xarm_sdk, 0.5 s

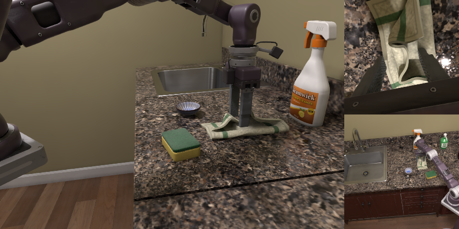R 620 -226 33, 0 0 -100, -71 -70 0, 58. Camera 56 -435 289, 73 57 -38, 60 -80 -5
arm.set_servo_cartesian([619.8, -225.9, 32.9, -179.9, 0.0, -45.2])
arm.set_gripper_position(449)

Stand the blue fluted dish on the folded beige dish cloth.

arm.set_servo_cartesian([630.5, -215.6, 33.6, -179.9, 0.0, -45.0])
arm.set_gripper_position(849)
